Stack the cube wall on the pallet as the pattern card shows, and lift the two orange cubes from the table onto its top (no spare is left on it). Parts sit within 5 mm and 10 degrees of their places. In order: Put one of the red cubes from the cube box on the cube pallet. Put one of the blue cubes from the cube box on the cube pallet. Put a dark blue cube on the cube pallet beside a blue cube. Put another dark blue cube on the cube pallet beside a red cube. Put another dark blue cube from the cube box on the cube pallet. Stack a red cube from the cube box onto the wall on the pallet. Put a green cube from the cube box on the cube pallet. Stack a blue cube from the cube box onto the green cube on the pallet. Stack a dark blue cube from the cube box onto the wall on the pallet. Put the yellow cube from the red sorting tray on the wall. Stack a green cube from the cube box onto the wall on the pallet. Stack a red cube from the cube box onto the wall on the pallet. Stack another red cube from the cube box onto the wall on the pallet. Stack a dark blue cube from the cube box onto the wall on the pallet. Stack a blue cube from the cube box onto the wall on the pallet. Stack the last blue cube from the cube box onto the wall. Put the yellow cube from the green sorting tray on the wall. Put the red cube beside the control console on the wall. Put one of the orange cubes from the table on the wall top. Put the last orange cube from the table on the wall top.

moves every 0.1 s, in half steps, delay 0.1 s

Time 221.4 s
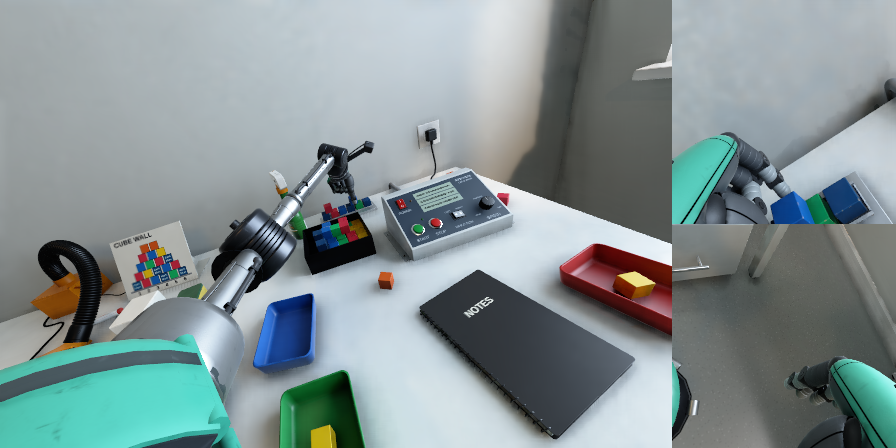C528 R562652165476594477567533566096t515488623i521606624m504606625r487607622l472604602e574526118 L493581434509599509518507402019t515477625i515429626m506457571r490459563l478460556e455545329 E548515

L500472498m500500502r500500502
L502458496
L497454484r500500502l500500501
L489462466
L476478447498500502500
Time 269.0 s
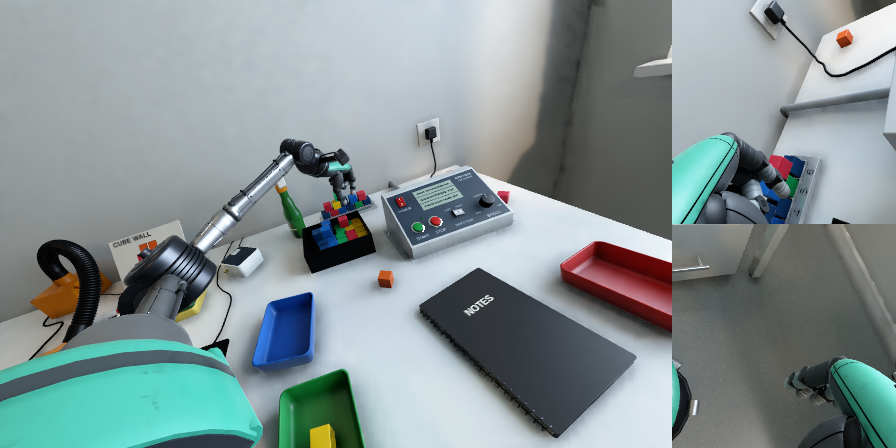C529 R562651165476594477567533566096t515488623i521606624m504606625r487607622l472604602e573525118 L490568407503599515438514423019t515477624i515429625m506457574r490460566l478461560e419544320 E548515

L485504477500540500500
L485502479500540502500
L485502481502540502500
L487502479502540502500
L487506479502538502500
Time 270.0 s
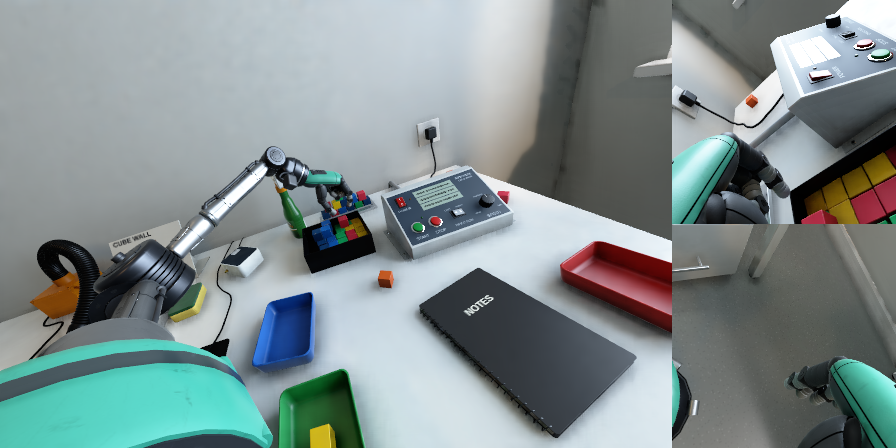C529 R562651165476594477567533566096t515488623i521606624m504606625r487607622l472604602e574525118 L484571397510599514404513477019t515477624i515429625m506457574r490460566l478461560e414542317 E548515

L494512496500518500500
L496506498
hold
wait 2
L502504500t500499500i500502500
L502508498t501495500i501507499m500500499r500500499l500500499
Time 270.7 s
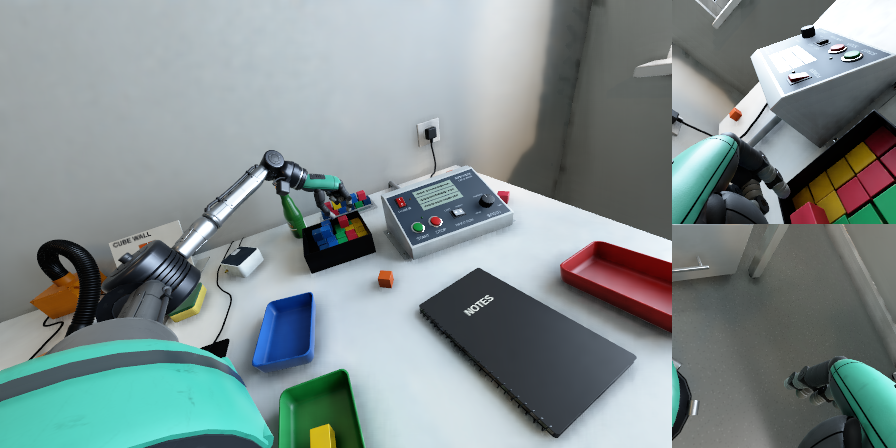C529 R562651165476594477567533566096t515488623i521606624m504606625r487607622l472604602e574525118 L483573397511599513402513485019t515477624i515429625m506457574r490460566l478461560e415543318 E548515

L502516498t500499500i500502500m500499500r500500501l501500500
L502520498t501495499i501506499m500500499r500500499l501500499
L502522500t500501500i500498500m500500501r500500501l500500501
L502520502
L500514502
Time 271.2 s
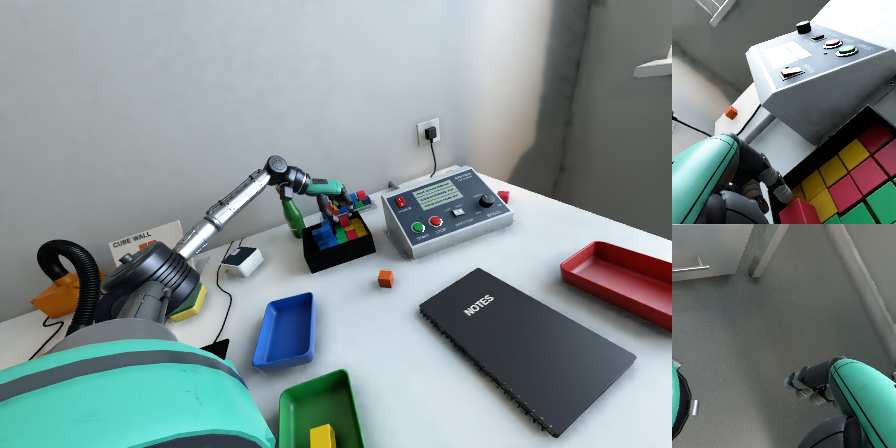C529 R562651165476594477567533566096t515488623i521606624m504606625r487607622l472604602e574525118 L484578397511599513402513485014t515474624i516433625m506457574r490460566l479461559e415544318 E548515

L498510500
hold
hold
hold
Lt500496500i499503500
hold
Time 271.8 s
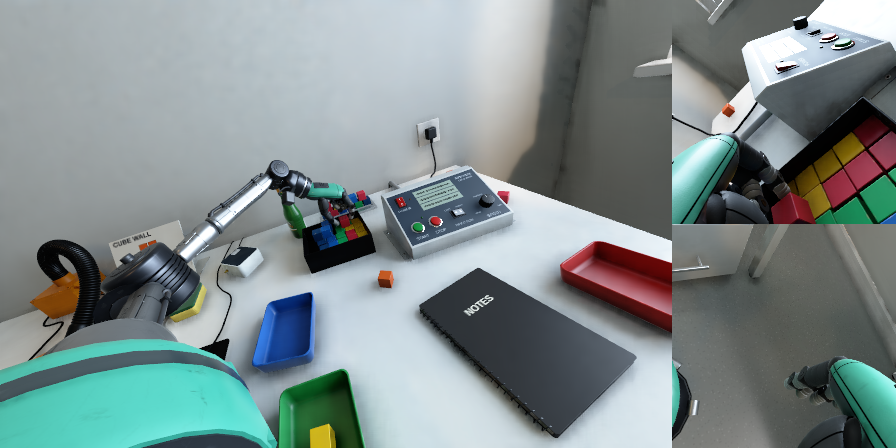C529 R562651165476594477567533566096t515488623i521606624m504606625r487607622l472604602e573525118 L484579397511599513402513485015t515475624i515431625m506457575r490460566l478461560e414544317 E548515

Li500504500
Lt500497500i500504500
Lt500498500m500500499l501500499
Lt501493498i501507498m500500497r500499498l501500498
L500496500t501488497i502512497r500500497l501500497
L500486498m500500497
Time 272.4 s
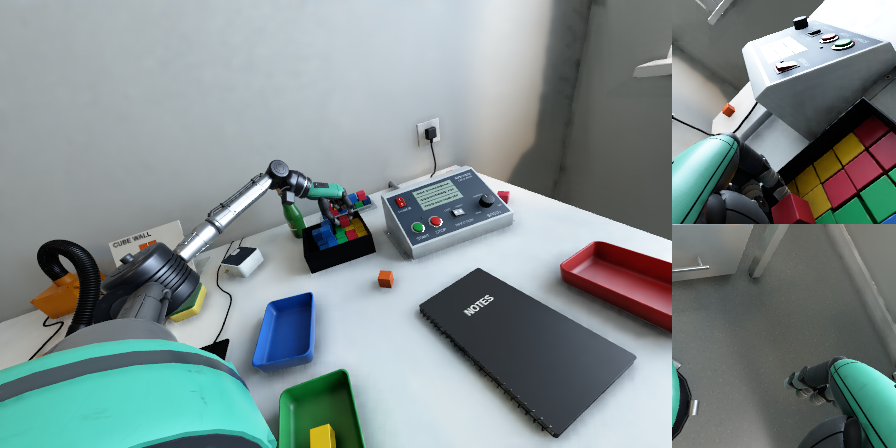C529 R562651165476594477567533566096t515488623i521606624m504606625r487607622l472604602e573525118 L484579397511599513402513485011t515472624i515435625m506457572r490460565l479461558e415544317 E548515

L502474498t501487497i502512497m500500497r500500497l501500497
L502464498m500500497r500500497
L502464500498494500500m500500497l500500498
L504468500498480500500m500500497r500500497l500500498
L508474500500468502500
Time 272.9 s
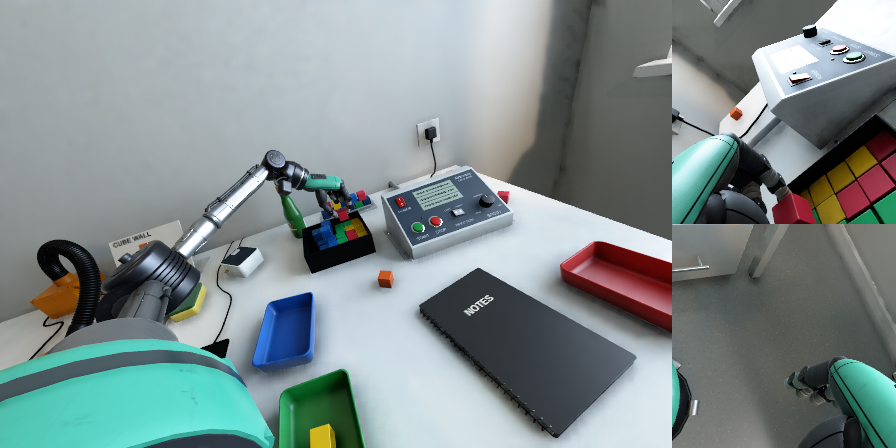C529 R562651165476594477567533566096t515488623i521606624m504606625r487607622l472604602e573525118 L484572396511599512403513479010t515471624i516435625m507457568r490460561l479461555e414543317 E548515

L510474500500462500500m500500497r500499497l500499498
L510476500500460500500
L508478504500458500500m500500497r500499498l500499498
L508480508502458500500
L507480512502458500500
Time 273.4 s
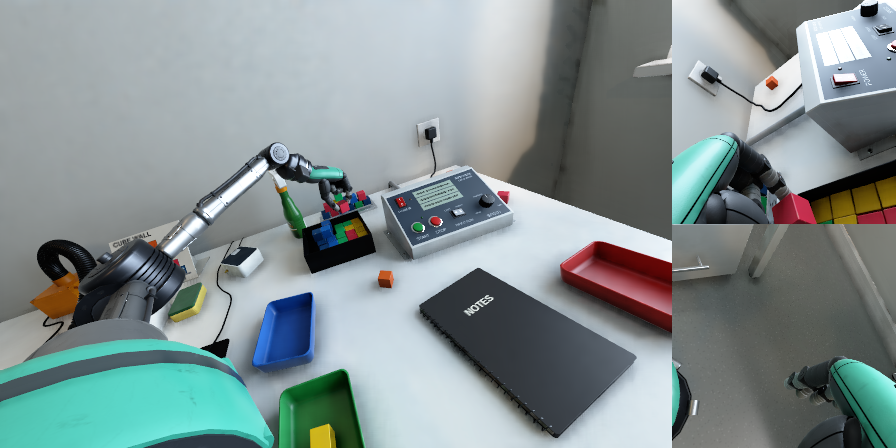C529 R562651165476594477567533566096t515488623i521606624m504606625r487607622l472604602e574525118 L486566397505599515416512448010t515471624i516435625m507457564r490459558l479460552e411539315 E548515

L507484516500458500500m500499499r500499499l500499499
L507488520500458500500
L505492524500458500500e519506515
L505492526500458500500m500499500r499499499
L505492526500458500500
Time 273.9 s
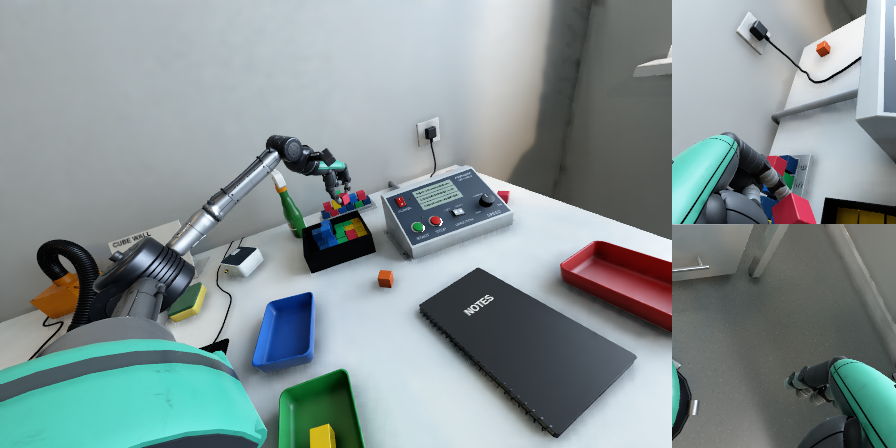C529 R561651164476594477567533566096t515488623i521606624m504606625r487607622l472604602e573524118 L487563403500599516440513421011t515471624i516435625m507456563r490458557l478459551e415541318 E548515

L505494526500458500500
L505494526502458500500
L505494526502458500500
L507496526500458502500
L507496526500458502500
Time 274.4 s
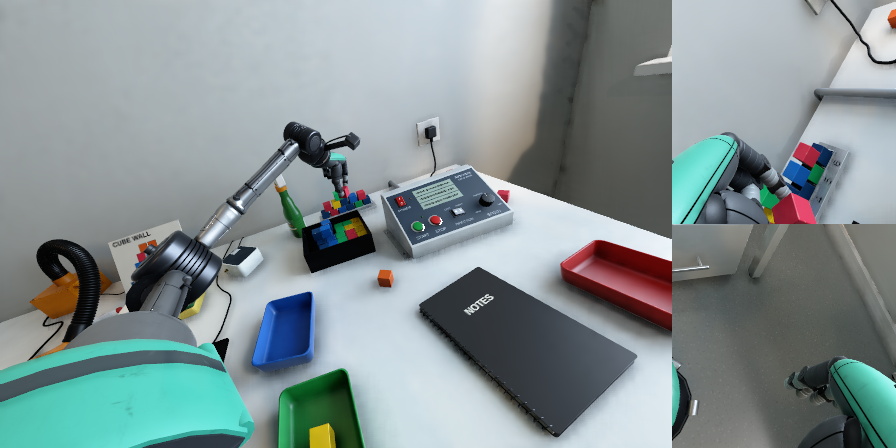C529 R562651165476594477567533566096t515488623i521606624m504606625r487607622l472604602e573524118 L489562409494599515472513405011t515471624i516435625m507455563r490458556l478459551e426544323 E548515

L506498534500458502500
L506500546500458500500
L505504558500458500500
L503506568500458502500
L499508568502464502500
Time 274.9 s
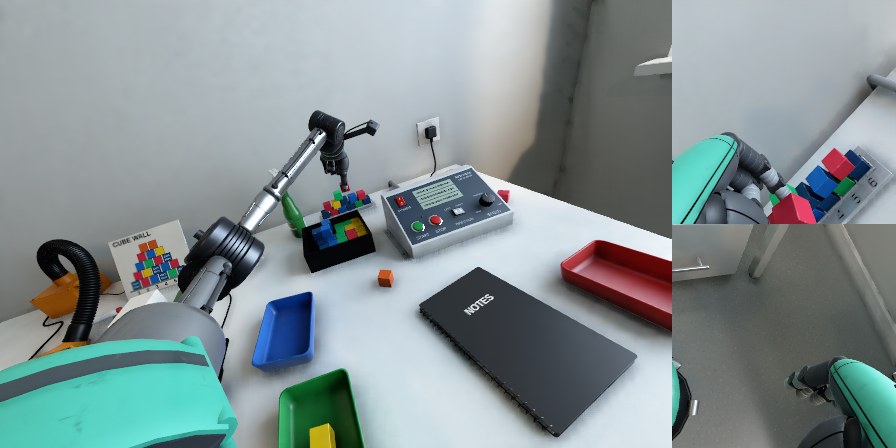C529 R561650164476594477567533566096t515488623i521606624m504606625r487607622l472604602e573524118 L490562421489599511508512401011t515471624i516435625m507455563r490458556l478459551e446544328 E548515

L495508562502478502500
L492510552502490502500t502488497r500499500
L492514538
L495516522
L496516510
